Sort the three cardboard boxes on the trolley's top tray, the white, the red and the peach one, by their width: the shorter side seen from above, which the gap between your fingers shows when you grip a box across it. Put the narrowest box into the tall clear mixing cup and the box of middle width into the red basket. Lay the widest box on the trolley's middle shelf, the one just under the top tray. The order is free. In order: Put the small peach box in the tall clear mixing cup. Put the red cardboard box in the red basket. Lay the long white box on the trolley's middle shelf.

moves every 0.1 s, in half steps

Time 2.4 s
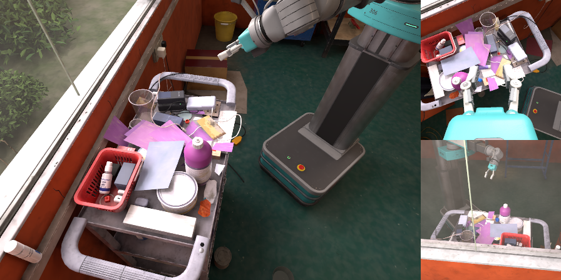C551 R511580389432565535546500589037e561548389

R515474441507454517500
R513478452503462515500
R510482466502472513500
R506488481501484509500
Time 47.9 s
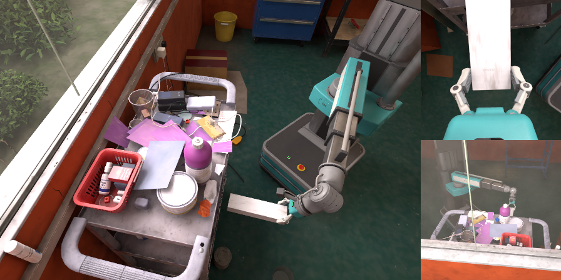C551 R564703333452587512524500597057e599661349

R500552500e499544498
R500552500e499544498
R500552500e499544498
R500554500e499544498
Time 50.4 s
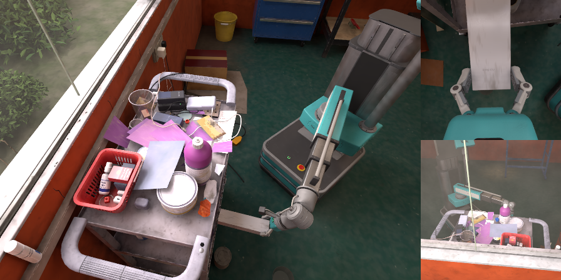C551 R555743336451586512525500597056e592700351

R400498531
R399498530
R397498531
R398498532501500502500
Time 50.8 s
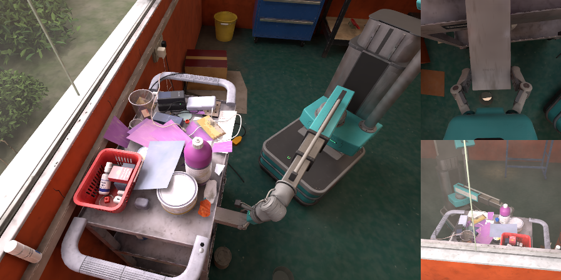C551 R535743342451587512524500597057e572700356

R398498532
R400498531
R406498530
R415498525
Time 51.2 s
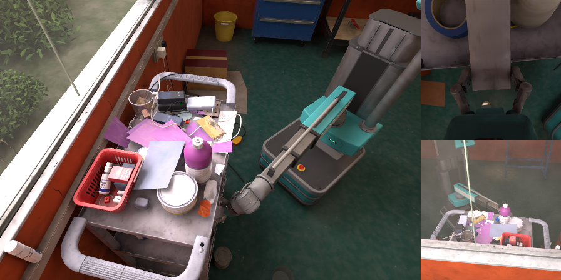C551 R513743349451587512524500597057e552700361

R433498520
R453498516
R476498507
R494498502
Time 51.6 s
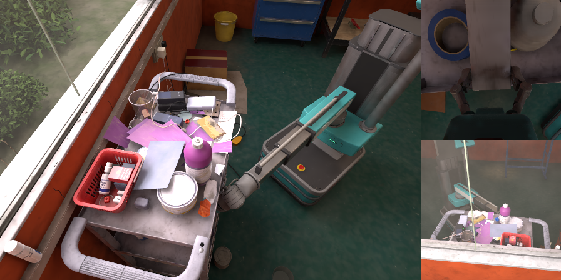C551 R500743353451586512524500597057e542700363

hold
hold
R500500500
R500508500e499510498
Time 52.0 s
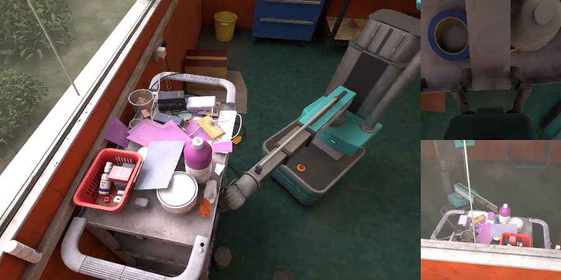C551 R500743353451586512524500597057e542701363

R500524500e499524498
R500540500e497538500
R500552500e496544501
R500556500e494544499
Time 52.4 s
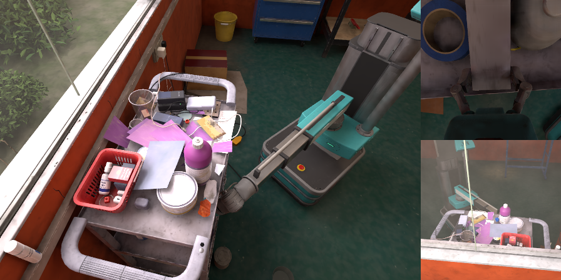C551 R500750353452587512524500597057e542708363

R500554500e496544501
R500546500e502544499
R500532500e506536498
hold
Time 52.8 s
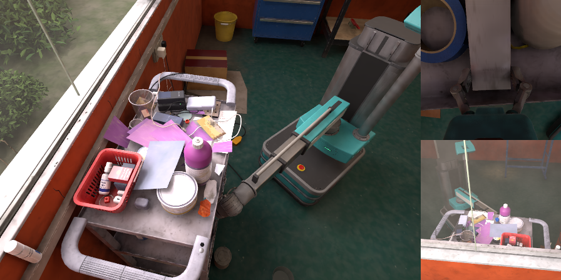C551 R500760353451586513524500597057e542717363

hold
hold
hold
R500500500500500500515
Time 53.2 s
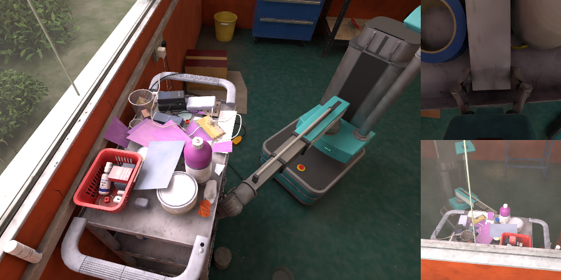C551 R500760353451586512524500597056e542718363

hold
hold
hold
hold
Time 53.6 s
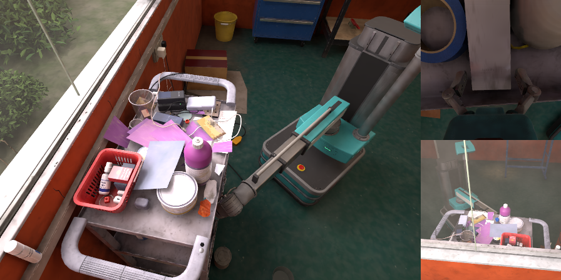C551 R500760353451586512524500597070e542718363

hold
hold
R503496500502500506500
R506488498504500512500
R512478496505500521500
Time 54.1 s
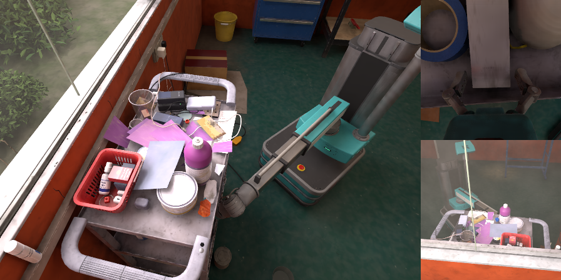C551 R500759353447584514524500597070e544718362

R518468495508500529500
R533464491509500533500
R548460488509500533500
R566460483507500531500
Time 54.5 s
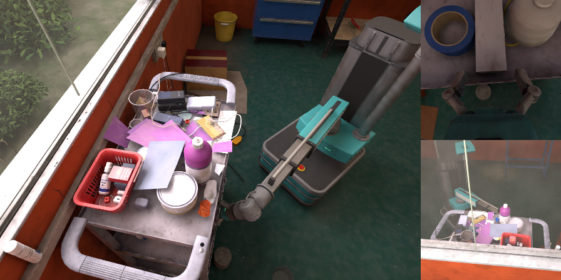C551 R509750350428567518524500597070e558718360

R581462480507500527500
R583464479506500525500
R575466481506500523500
R560472485505500518500
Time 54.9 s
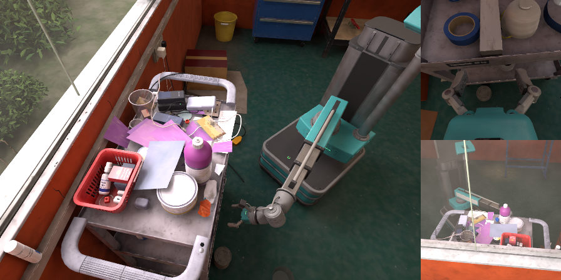C551 R526743346417552521524500597070e579718356

R544478489505500514500
R524488493503500508500
hold
hold
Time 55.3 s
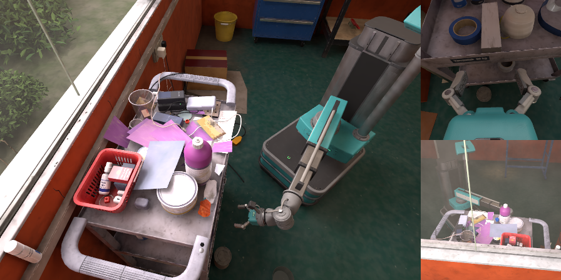C551 R530741345415547522524500597070e586718355

hold
hold
hold
hold
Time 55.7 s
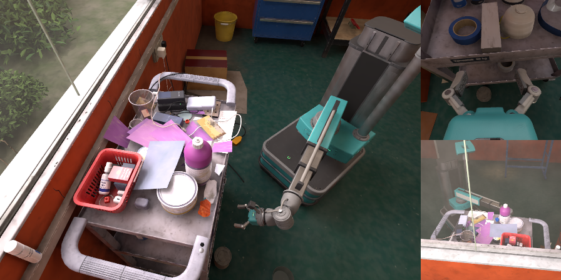C551 R530741345415547522524500597070e586718355

hold
hold
hold
hold
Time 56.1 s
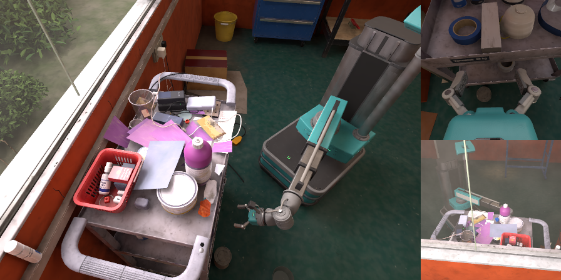C551 R530741345415547522524500597070e586718355

done
